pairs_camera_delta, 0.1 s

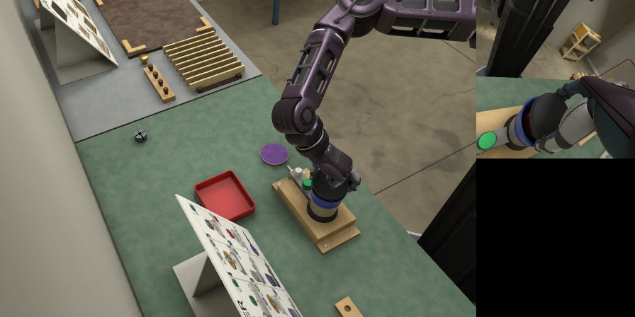R 198 47 868, 0 62 78, 95 25 -20, 66, tips 11 2 105, 20 81 106, 6 81 105, -8 36 47, -19 35 43. Base. Camera 861, 0 -63 -78

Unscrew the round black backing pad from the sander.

position x=+0 y=-1 z=-3 rotation rx=-0.1 ry=+0.1 rz=+0.0 grip=-16 thumb thumb_x=-1 thumb_y=+16 thumb_z=+0 index index_x=+0 index_y=-5 index_z=+1 middle middle_x=+0 middle_y=-10 middle_z=-1 ring ring_x=+0 ring_y=+0 ring_z=+1 little little_x=+1 little_y=-1 little_z=+1 | base forward=+0 left=+0 turn_left=+0.0
